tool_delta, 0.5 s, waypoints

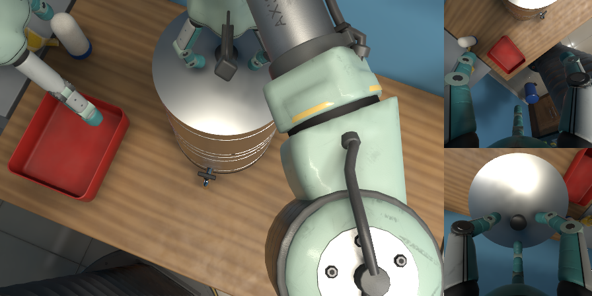R 10 460 258, 0 100 0, -84 0 54, 67, tips 0 -41 147, 36 21 146, -36 21 146. L -205 387 179, 0 100 0, 84 0 -54, 142, tips 0 82 147, 71 -41 147, -71 -41 147. Camera 797, 1 97 25, 100 -1 0

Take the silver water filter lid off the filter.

R499501519500500500493t500504500i497498500m503498500 L500500500500500500500
